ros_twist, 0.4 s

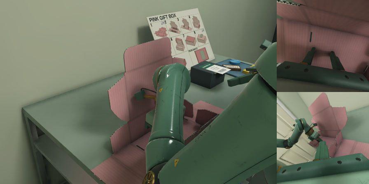R 329 -145 981, 57 79 -24, 71 -62 -34, 0. L 399 89 836, 9 0 -100, 0 -100 0, 50. Base. Camera 42 533 1290, 64 -62 -45, -70 -72 1

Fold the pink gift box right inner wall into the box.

right_twist: {linear: {x: 0.059, y: -0.053, z: -0.069}, angular: {x: 0.11, y: 0.25, z: -0.91}}
right_gripper: {position: 0.000}
left_twist: {linear: {x: 0.000, y: 0.000, z: 0.000}, angular: {x: 0.00, y: 0.00, z: 0.00}}
left_gripper: {position: 0.050}
cmd_vel: {linear: {x: 0.000, y: 0.000}, angular: {z: 0.000}}
